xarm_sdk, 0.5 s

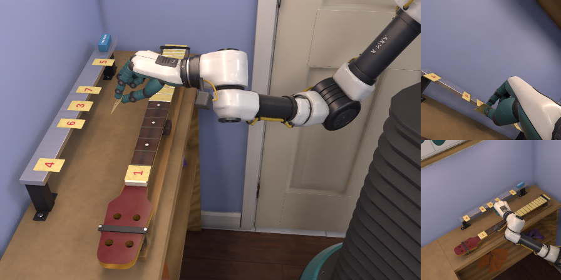R 611 -411 127, 57 -40 -71, 56 -45 70, 0, tips 15 40 124, 17 52 125, 7 44 68, -10 41 61, -22 40 55. Base. Camera 800 279 617, -37 -65 -66, -87 50 0
arm.set_servo_cartesian([610.7, -410.6, 126.6, 135.6, -1.9, 52.8])
arm.set_gripper_position(0)
arm.move_thumb(15.3, 40.0, 123.7)
arm.move_index(16.5, 52.2, 125.1)
arm.move_middle(6.6, 43.9, 68.2)
arm.move_ring(-9.8, 40.9, 60.8)
arm.move_little(-21.6, 40.1, 54.7)
base.move(0.0, 0.0, 0.0)

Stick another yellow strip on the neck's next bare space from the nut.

arm.set_servo_cartesian([621.8, -314.8, 96.7, 140.0, -3.1, 51.0])
arm.move_thumb(15.9, 43.0, 122.6)
arm.move_index(17.0, 48.9, 124.2)
arm.move_middle(6.5, 43.9, 68.0)
arm.move_ring(-9.9, 40.6, 61.5)
arm.move_little(-21.2, 40.1, 55.0)
base.move(0.1, -0.1, 0.0)
